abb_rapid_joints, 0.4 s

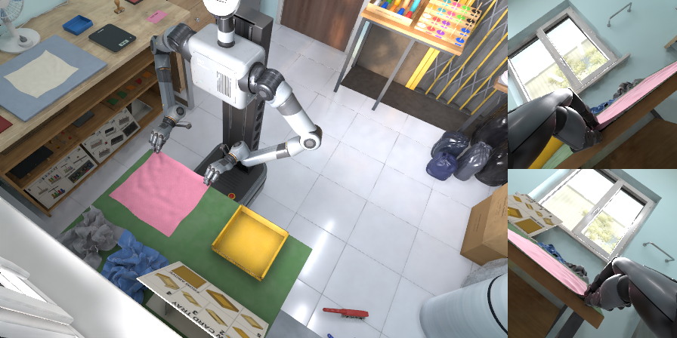R joints -21 55 -46 110 -101 -47 135, 384 -164 16, 73 11 -67, 66 11 74, 0, tips 16 41 125, 24 51 125, 6 50 126, -13 40 63. L joints -9 55 -63 109 -90 -59 128, 384 136 15, 74 -9 -66, -66 8 -75, 0, tips 17 -31 124, 23 -47 123, 6 -48 124, -13 -41 62. Torso joints 658. Base. Camera 919 627 1274, -48 -24 -84, -55 83 8
T_ROB_R: MoveAbsJ [-21.2,54.6,-46.5,109.5,-100.6,-46.8,135.0], vmax, fine, tool0;
T_ROB_R: g_MoveTo 0.0;
T_ROB_R: Set_thumb [16.3,40.8,124.8];
T_ROB_R: Set_index [23.8,50.7,124.9];
T_ROB_R: Set_middle [5.6,49.6,125.6];
T_ROB_R: Set_ring [-13.2,40.4,62.7];
T_ROB_L: MoveAbsJ [-8.7,55.1,-62.9,108.6,-90.5,-59.0,128.0], vmax, fine, tool0;
T_ROB_L: g_MoveTo 0.0;
T_ROB_L: Set_thumb [16.8,-31.4,123.9];
T_ROB_L: Set_index [23.5,-46.9,123.5];
T_ROB_L: Set_middle [5.6,-48.2,123.8];
T_ROB_L: Set_ring [-13.2,-40.6,62.3];
Set_torso [658.1];
Set_base [0.0,0.0,0.0];

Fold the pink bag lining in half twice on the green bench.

T_ROB_R: MoveAbsJ [-21.7,54.9,-45.2,111.7,-97.1,-44.4,131.6], vmax, fine, tool0;
T_ROB_R: Set_thumb [17.3,52.9,121.7];
T_ROB_R: Set_index [23.8,44.8,123.0];
T_ROB_R: Set_middle [5.6,43.6,122.6];
T_ROB_R: Set_ring [-13.2,41.4,61.3];
T_ROB_L: MoveAbsJ [-8.8,56.1,-61.8,111.2,-87.0,-57.1,125.3], vmax, fine, tool0;
T_ROB_L: Set_thumb [17.0,-40.0,122.0];
T_ROB_L: Set_index [23.5,-44.9,123.7];
T_ROB_L: Set_middle [5.6,-46.8,123.4];
T_ROB_L: Set_ring [-13.2,-40.6,62.9];
Set_base [0.1,0.0,0.0];
